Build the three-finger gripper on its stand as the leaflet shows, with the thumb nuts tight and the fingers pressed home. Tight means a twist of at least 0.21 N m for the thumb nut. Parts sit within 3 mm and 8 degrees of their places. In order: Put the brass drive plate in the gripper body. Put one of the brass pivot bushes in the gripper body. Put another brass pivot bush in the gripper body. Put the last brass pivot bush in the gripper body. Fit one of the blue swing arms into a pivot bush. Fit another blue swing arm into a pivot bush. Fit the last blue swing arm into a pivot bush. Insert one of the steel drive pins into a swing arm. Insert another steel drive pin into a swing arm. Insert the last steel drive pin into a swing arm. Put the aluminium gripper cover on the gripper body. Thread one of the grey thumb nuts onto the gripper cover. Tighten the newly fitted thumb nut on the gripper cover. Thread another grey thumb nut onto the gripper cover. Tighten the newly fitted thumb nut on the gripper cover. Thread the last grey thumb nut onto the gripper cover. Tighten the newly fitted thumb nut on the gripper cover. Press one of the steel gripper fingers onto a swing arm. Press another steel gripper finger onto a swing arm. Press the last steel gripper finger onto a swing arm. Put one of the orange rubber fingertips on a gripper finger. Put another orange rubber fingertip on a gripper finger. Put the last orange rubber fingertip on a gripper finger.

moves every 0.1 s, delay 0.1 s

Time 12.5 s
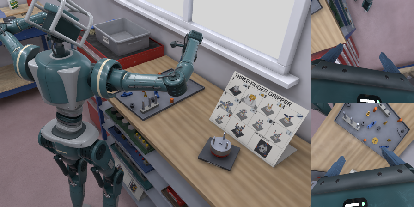C537 R530693573475594524510478597110e516661493 L360690631500600500400500494110e288655621

R498533517495516509500
R495532520494514508500e507521517
R493530521493513507500e506518520
R491526523493513506500e506513522 Le500501500
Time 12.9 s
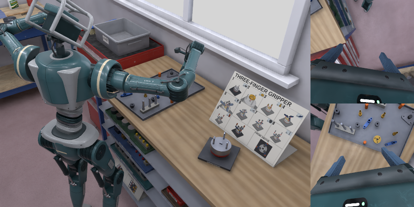C537 R530707580467591524537489592110e520672499 L360690632500600500400500494110e289655621

R489524525492512504500e505510524
R488520528491512502500e506506529
R489518526491510500500e504501527
R491516522492510498500e503500525
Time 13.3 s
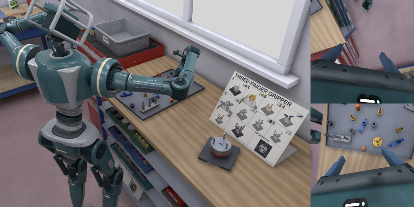C537 R526717590464591520551502586110e522677510 L360690631500600500400500494110e288655621

R493512521492509497500e502496524
R494509520493508496500e502494524
R496506518493508494500e501492522
R499504515494508493500e500490520
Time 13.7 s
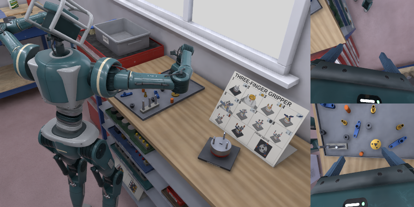C537 R522724601470595512565511576110e523675521 L360690631500600500400500494110e288655621

R501502514495508493500e499488519
R502501512495508493500e499487517 Le500502500
R503500511496507492500
R505497509497506492500e498489512
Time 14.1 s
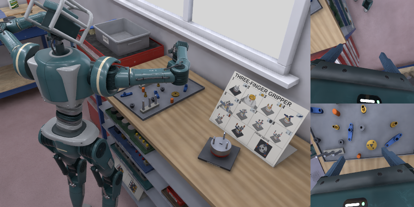C537 R522725607482598506575510566110e523670530 L360690631500600500400500494110e288654621

R506496507497506493500
R506496505498506494500e497487509
R505497504498505494500
R505495504499504495500
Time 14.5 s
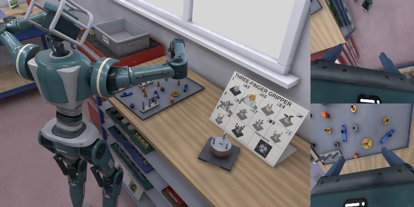C537 R524724611493600502581504558110e522665535 L360690631500600500400500494110e289656621

R504497503499503496500e499492504
R503499502
R502500501500500499500
hold
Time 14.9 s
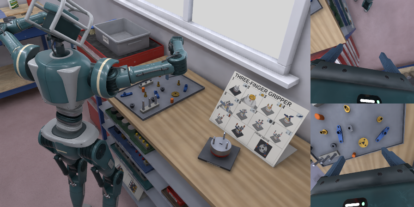C537 R526722612499600501584500554110e521662537 L360690631500600500400500494110e288655621

hold
R499501500500500500460
R499503500500500500460
R500507500500500500460
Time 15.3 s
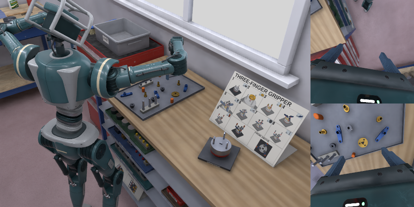C537 R526722612499600501584500554110e521663537 L360690631500600500400500494110e288655621

R501511499
R501515499
R501518499
R502520499
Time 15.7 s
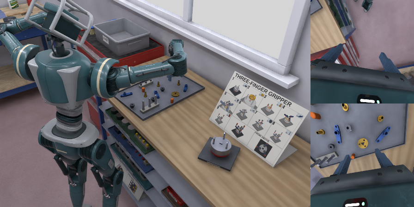C537 R526727612499600501584500554070e521664537 L360690631500600500400500494110e288655621

R502522499
R501522499
R501522500
R501521501
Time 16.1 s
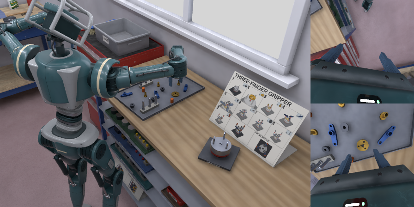C537 R527737611499600501584500554066e522668538 L360690632500600500400500494110e288655621

R501519500
R501515499
R501512500e499500502
R501508500
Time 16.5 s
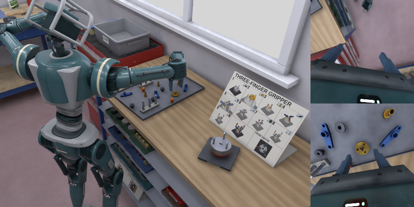C537 R527745611499600501584500554066e521670539 L360690632500600500400500494110e288655621

R500504500
R500503499500501500500
hold
hold
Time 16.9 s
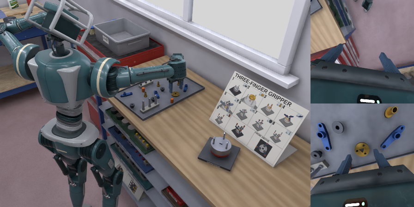C537 R528748611499600501584500554066e521670540 L360690632500600500400500494110e288655621

hold
R500500500500500500494
hold
R500501501
R500502501
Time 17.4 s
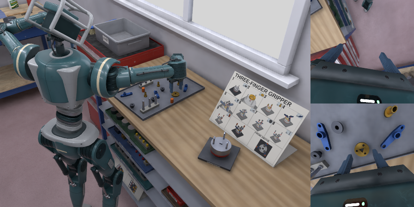C537 R528748611499600501584500554060e521670540 L360690632500600500400500494110e288655621

R499503501500499500500
R499503500
R500504500
R500505500500499500500
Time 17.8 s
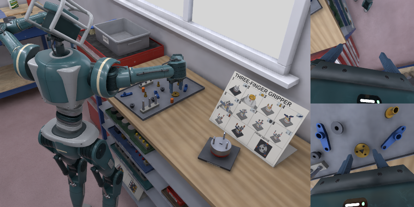C537 R527749612499600501584500554060e521671541 L360690632500600500400500494110e288655621

R500505501
R500505501
R499505500500499500500
R499505500
